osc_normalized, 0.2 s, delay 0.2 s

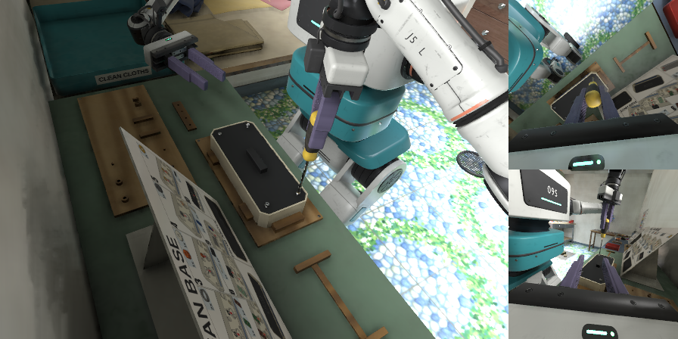R 352 -123 145, -25 97 -7, 97 25 0, 44. L 323 189 214, 0 0 -100, 58 82 0, 29. Base. Camera 672 467 583, -42 -52 -74, -83 55 9

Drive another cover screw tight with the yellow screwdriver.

[0.000, 0.000, 0.000, 0.000, 0.000, 0.000, 0.32, 0.000, 0.000, 0.000, 0.000, 0.000, 0.000, 0.99, 0.000, 0.000, 0.000]
